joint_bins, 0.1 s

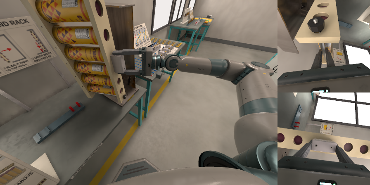R joints 82 52 -82 125 -72 8 -110, 564 -2 386, 26 96 -5, 2 5 100, 90. L joints 147 7 -115 72 -73 107 -64, 629 133 635, 39 52 -76, -89 41 -18, 16. Torso joints 699. Base. Camera 137 -17 623, 66 -14 -74, -21 -98 0

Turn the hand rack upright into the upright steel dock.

156 127 90 130 122 104 138 159 127 129 129 128 127 124 126 0 128 128 128 128
